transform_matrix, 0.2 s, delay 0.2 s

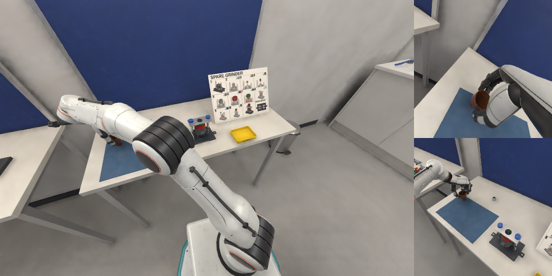R 648 490 64, 0 0 -100, 100 0 0, 55, tips 22 26 177, 34 103 178, 9 102 178, -14 61 79, -31 59 72. Camera 20 138 592, 68 -17 -72, -25 -97 0
matrix: 0.000 1.000 -0.002 0.648 1.000 0.000 -0.001 0.490 -0.001 -0.002 -1.000 0.064; gripper: 0.055; thumb: 0.022 0.026 0.177; index: 0.034 0.103 0.178; middle: 0.009 0.102 0.178; ring: -0.014 0.061 0.079; little: -0.031 0.059 0.072

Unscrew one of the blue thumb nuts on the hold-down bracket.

matrix: 0.000 1.000 -0.001 0.648 1.000 0.000 -0.001 0.490 -0.001 -0.001 -1.000 0.064; gripper: 0.077; thumb: 0.022 0.018 0.177; index: 0.034 0.116 0.178; middle: 0.009 0.115 0.178; ring: -0.014 0.057 0.090; little: -0.031 0.057 0.080
